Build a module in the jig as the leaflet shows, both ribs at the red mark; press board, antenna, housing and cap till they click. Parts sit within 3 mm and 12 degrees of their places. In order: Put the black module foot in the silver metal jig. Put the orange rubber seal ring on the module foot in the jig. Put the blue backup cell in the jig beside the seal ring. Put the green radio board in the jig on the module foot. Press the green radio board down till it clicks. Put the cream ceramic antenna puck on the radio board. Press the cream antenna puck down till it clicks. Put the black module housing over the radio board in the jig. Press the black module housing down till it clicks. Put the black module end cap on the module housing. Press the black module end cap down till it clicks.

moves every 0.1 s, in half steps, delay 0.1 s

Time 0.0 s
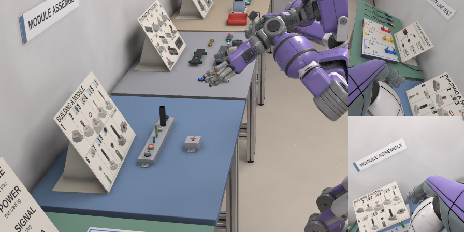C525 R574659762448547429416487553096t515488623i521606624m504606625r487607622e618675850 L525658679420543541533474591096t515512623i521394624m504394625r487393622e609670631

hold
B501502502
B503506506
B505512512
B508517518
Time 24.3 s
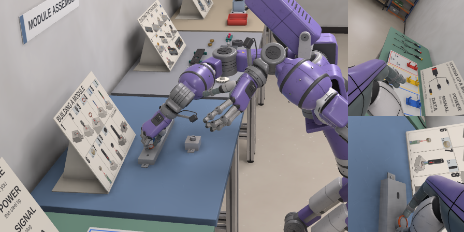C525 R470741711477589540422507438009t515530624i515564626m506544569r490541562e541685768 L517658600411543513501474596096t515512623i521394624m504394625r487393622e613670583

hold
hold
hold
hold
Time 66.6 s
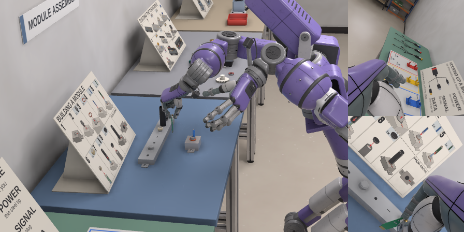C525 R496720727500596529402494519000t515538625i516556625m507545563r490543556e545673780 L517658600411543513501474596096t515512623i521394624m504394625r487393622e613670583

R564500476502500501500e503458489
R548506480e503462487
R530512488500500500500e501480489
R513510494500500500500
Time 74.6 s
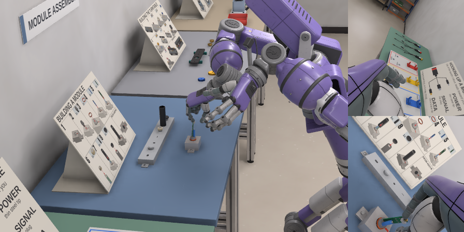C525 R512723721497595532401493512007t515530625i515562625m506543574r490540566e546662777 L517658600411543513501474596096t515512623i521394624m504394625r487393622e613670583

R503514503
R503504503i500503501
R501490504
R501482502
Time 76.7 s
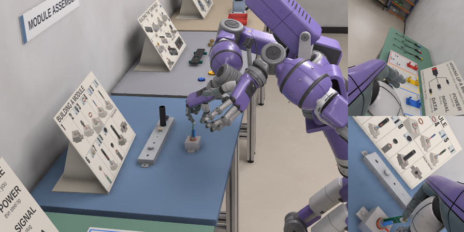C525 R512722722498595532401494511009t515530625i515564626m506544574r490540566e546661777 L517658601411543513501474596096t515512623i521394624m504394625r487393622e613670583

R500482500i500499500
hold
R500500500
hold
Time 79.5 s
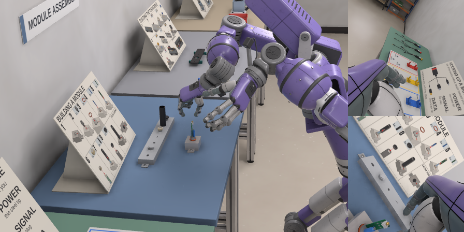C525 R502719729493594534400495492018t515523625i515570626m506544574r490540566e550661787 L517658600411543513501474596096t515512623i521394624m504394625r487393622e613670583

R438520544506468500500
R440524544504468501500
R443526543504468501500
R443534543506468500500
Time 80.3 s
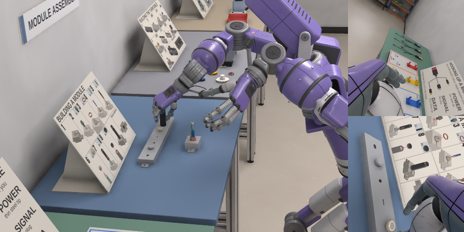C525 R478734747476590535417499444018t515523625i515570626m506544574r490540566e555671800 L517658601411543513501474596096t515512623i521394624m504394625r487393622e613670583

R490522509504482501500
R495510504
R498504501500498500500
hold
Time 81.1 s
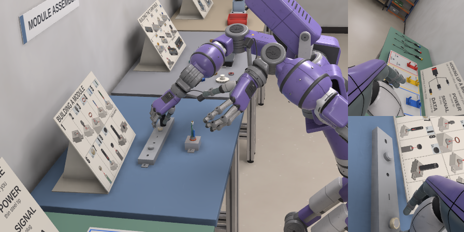C525 R477739747474590535420500440018t515523625i515570626m506544574r490540566e555674801 L517658600411543513501474596096t515512623i521394624m504394625r487393622e613670583

R500518500
R500508500
hold
hold
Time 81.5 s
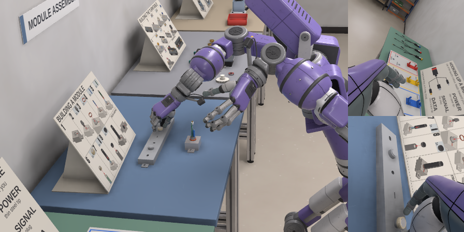C525 R477741747474590535420500440018t515523625i515570626m506544574r490540566e555676801 L517658600411543513501474596096t515512623i521394624m504394625r487393622e613670583

R500502500t500507500i500493500
R500502500498500499500
R500502500t500507500i500493500
R500502500500500500500t500505500i501493500
Rt500505500i501493500
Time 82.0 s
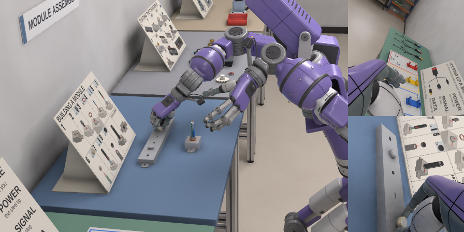C525 R477741747474590534420500440007t515531625i516562626m506543574r490540566e555676801 L517658601411543513501474596096t515512623i521394624m504394625r487393622e613670583

Rt500502499i500496499
Rt500506498i500493497m500500499r500500499
Rt501508497i501492496m500500497r500500497
Rt501510498i501492498
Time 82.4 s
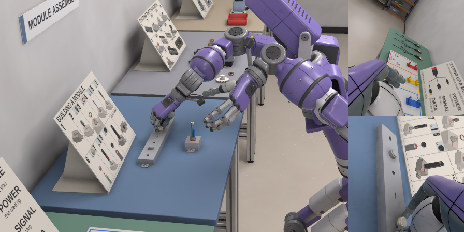C525 R477741747474590534420500440005t515531624i516560625m506544572r490540564e555676801 L517658600411543513501474596096t515512623i521394624m504394625r487393622e613670583

Rt501509498m500500497r500500497
R500498500t501505499i501495499m500500497r500500497
R500490500t500504499m500500497
R504478499t500505499m500500497r500501498e502478499
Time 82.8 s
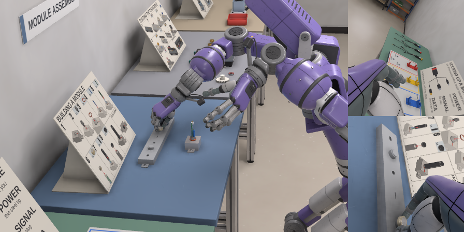C525 R477741747474590534420500440005t515531625i516560626m506544569r490540561e555676801 L517658600411543513501474596096t515512623i521394624m504394625r487393622e613670583

R519460486e504468501
R539444468
R554440456
R563446449
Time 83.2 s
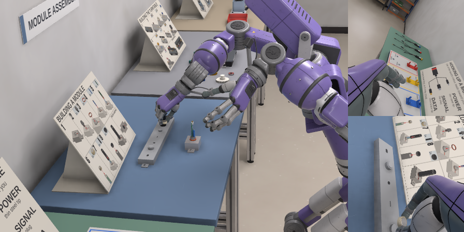C525 R484730741474590534420499440006t515531625i516560626m507544567r490541560e556668801 L517658600411543513501474596096t515512623i521394624m504394625r487393622e613670583

R570452445
R572462445501500498500t501507498
R570468445i500494498
R563478449t501508498i501493498m500500499r500501499
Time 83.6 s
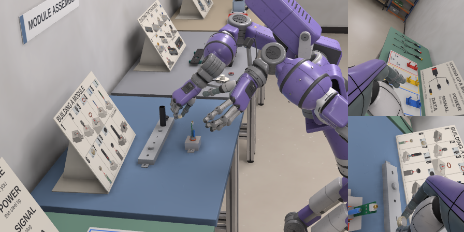C525 R500721729474590534420500440005t515532624i516560626m507544567r490541560e556662797 L517658600411543513501474596096t515512623i521394624m504394625r487393622e613670583

R547492462t501508498i501492498m500500498r500501498
R530502475
R515508487t501507498i501493498
R505508496t501505499i501495499
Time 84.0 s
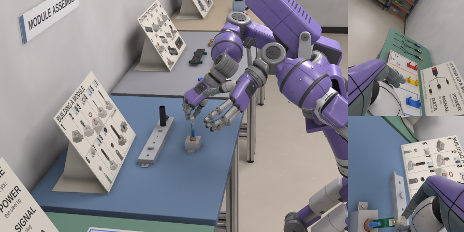C525 R507720723474590534420500440005t515532624i516560626m507544566r490542558e554660794 L517658600411543513501474596096t515512623i521394624m504394625r487393622e613670583

R500506500m500500501r500500501
Rm500500502
Rr500499502
hold
hold
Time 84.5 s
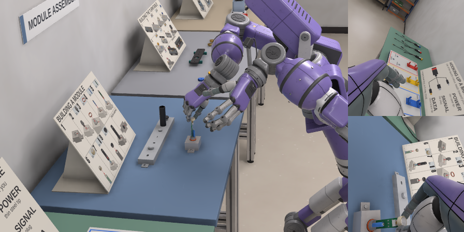C525 R507721723475590534420500440005t515532625i516561626m507544567r490541560e554661794 L517658600411543513501474596096t515512623i521394624m504394625r487393622e613670583

R501502502497500505500
R501504502494500508500
hold
R500504500
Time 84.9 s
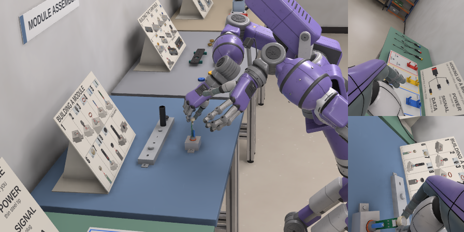C525 R507722723471590532420496440005t515532625i516561626m507544567r490541560e554662795 L517658601411543513501474596096t515512623i521394624m504394625r487393622e613670583

R500506500
R500506500
R500504500
Re501492496
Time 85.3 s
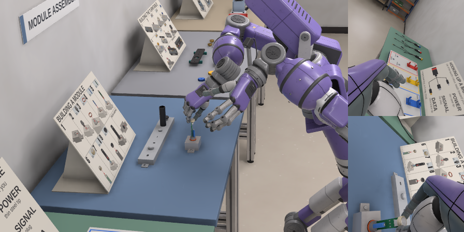C525 R507723723471590532420496440005t515532625i516561626m507544567r490541560e554663795 L517658600411543513501474596096t515512623i521394624m504394625r487393622e613670583

R500502500
hold
hold
hold
Rt500503499i500497499
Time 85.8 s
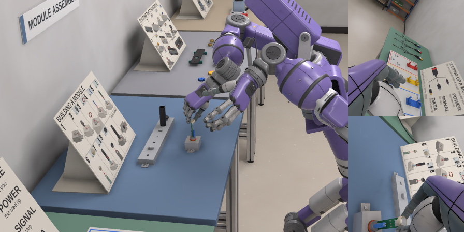C525 R507723723471590532420496440005t515532625i516561626m507544567r490541560e554662795 L517658600411543513501474596096t515512623i521394624m504394625r487393622e613670583

R500502500t500499500i500499500
Ri500501500
R500498500t500499500i500502500
Rt500498500i500503500
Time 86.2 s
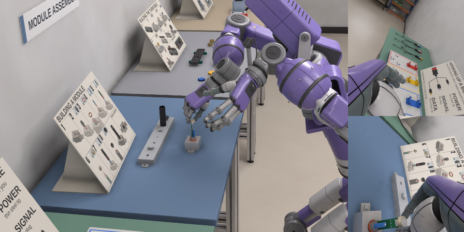C525 R507723723471590532420496440008t515530625i516562626m507544568r490541560e554662795 L517658600411543513501474596096t515512623i521394624m504394625r487393622e613670583

R500496500t500497500
R500492500t500493500i499508500m500500502r500500502
R502488499t500496500i499506499r500499504
R505486503m500501503r500499504
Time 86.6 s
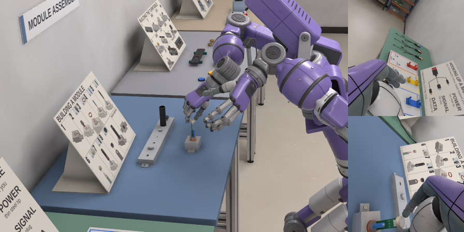C525 R507721723471590532420496440016t515525625i515568626m507544569r490541562e554661795 L517658600411543513501474596096t515512623i521394624m504394625r487393622e613670583

R512486507m500500502r500500503
R522490511m500500502r500500502
R527496513i500499500m499500502
R520502511m499500502
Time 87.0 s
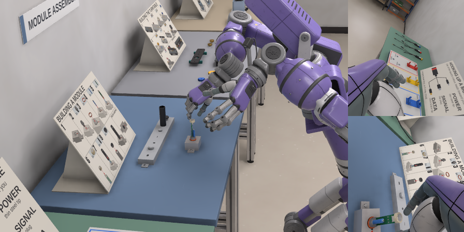C525 R512719725471590532420496440017t515525625i515569625m506544572r490540566e557659798 L517658600411543513501474596096t515512623i521394624m504394625r487393622e613670583

R510508506m500500502
R502516501500500500500
R500520500m500500502
R501524502
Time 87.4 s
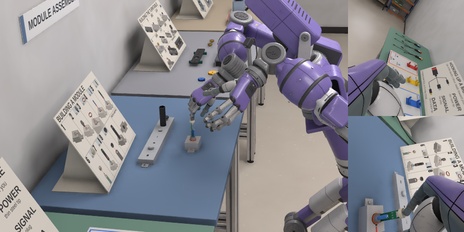C525 R513721725470590531420494440016t515525625i515568625m506544574r490540566e557661798 L517658600411543513501474596096t515512623i521394624m504394625r487393622e613670583

R501528502m500500501
R501528502
R503524503
R503514503i501502501
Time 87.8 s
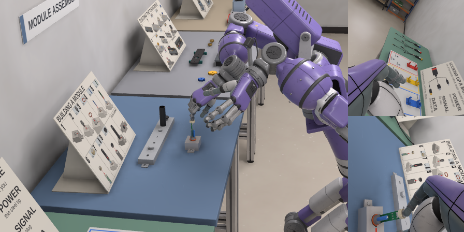C525 R513721725468590531421493440016t515525625i515568625m506544574r490540566e557661799 L517658600411543513501474596096t515512623i521394624m504394625r487393622e613670583

R501502504
R499492502i501501501
R500484500
R500486500
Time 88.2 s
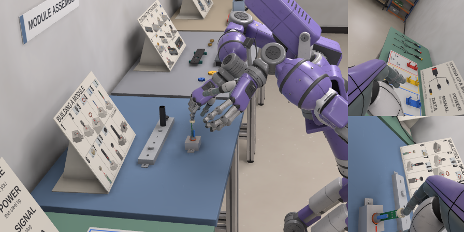C525 R513719726471590532420495440017t515525625i516570626m506544574r490540566e557660799 L517658600411543513501474596096t515512623i521394624m504394625r487393622e613670583

R500494500i500499500
hold
hold
R482494516t500498500i499501500
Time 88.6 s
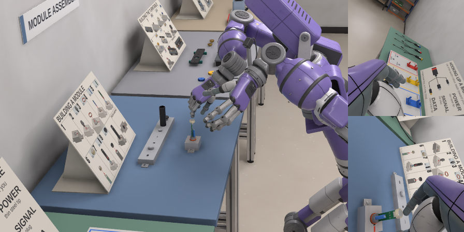C525 R512718726471590532421496439017t515525625i516569626m506544574r490540566e557659799 L517658600411543513501474596096t515512623i521394624m504394625r487393622e613670583

R464490535500502500500t500496500i499504500
R448490552499504498500
R436492561501504498500
R432496567501504498500e520506526
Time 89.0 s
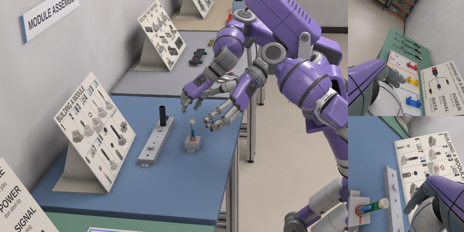C525 R500716738473591533419497442022t515521625i515573626m506544575r490540566e562661805 L517658601411543513501474596096t515512623i521394624m504394625r487393622e613670583

R433500566501504498500e516502518
R432502569502506499500
R433504564
R441510558500504500500
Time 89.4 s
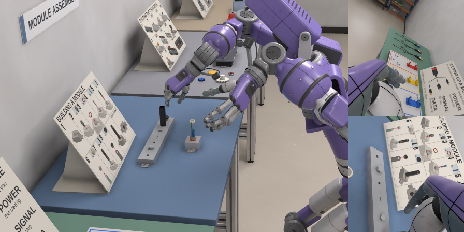C525 R486717753475591535417499444023t515521625i515573626m506544575r490540566e564662808 L517658600411543513501474596096t515512623i521394624m504394625r487393622e613670583

R451514547499504498500
R467516532502504499500
R480512518
R491508507
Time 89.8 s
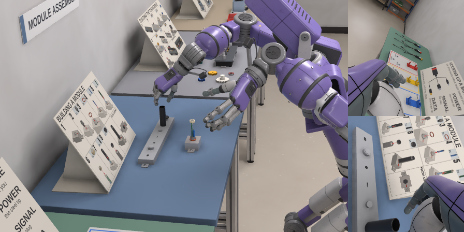C525 R479720759477590536416500446023t515521625i515573626m506544575r490540566e563665808 L517658600411543513501474596096t515512623i521394624m504394625r487393622e613670583

R499502502
hold
hold
R500516500
R500530500
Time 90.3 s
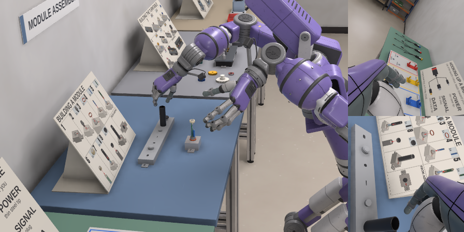C525 R479721759477590536416500446023t515521625i515573626m506544575r490540566e563666808 L517658600411543513501474596096t515512623i521394624m504394625r487393622e613670583

R500528500499500498500
R502522499
hold
R500504500
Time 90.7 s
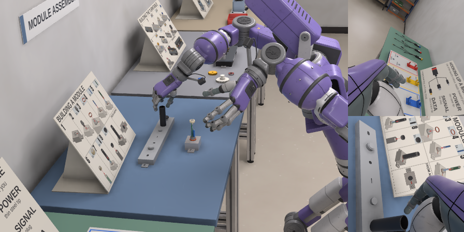C525 R480726759478591536416500446023t515521625i515573626m506544575r490540566e562668808 L517658600411543513501474596096t515512623i521394624m504394625r487393622e613670583

hold
hold
Rt500505500i500495500
R500502500t500507500i500493500
Ri500492500
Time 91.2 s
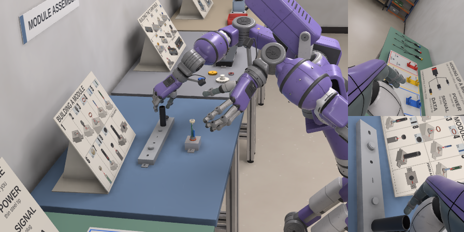C525 R479726759478591536416500446017t515524625i515569626m506544575r490540566e562668808 L517658600411543513501474596096t515512623i521394624m504394625r487393622e613670583

R500502500t500506500i500492500
Rt500505500i501492500
Rt500501499i501496499
Rt500505498i501493497m500500499
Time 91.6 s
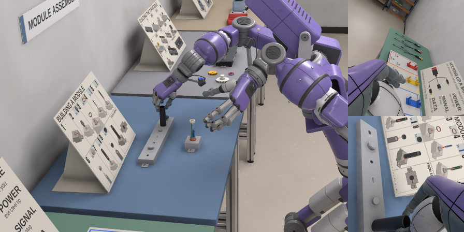C525 R479726759478591536416500446011t515528625i515563627m506544575r490540566e562668808 L517658600411543513501474596096t515512623i521394624m504394625r487393622e613670583

Rt501510497i501490496m500500497r500500497
Rt501512497i501490497
Rm500500497r500500497
Rm500500497r500500497
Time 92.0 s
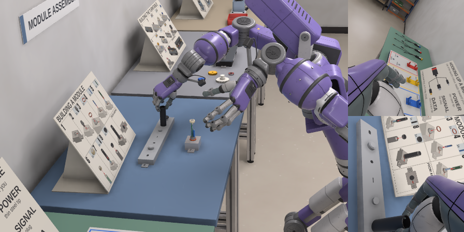C525 R479727759478591536416500446010t515528624i515562625m507544572r490540563e562668808 L517658600411543513501474596096t515512623i521394624m504394625r487393622e613670583

R500492500m500500497
R500484500m500500497r500501497
R500476500
R501468498m500500497r500501497
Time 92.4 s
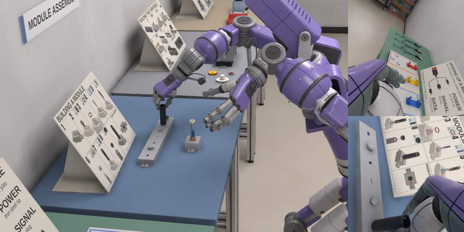C525 R479723759477591536416500446010t515528624i515562625m507544568r490541559e563667808 L517658600411543513501474596096t515512623i521394624m504394625r487393622e613670583

R515458481
R530450460m500500497r500501498
R541448445e500462485
R547454437m500500497r500501499e497462480
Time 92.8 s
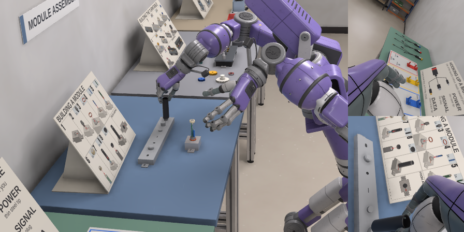C525 R485713752477591535416500446010t515529624i515562625m507544565r490542557e563661806 L517658601411543513501474596096t515512623i521394624m504394625r487393622e613670583

R551462436e494466477
R552466434e492466473
R553470431
R553474431
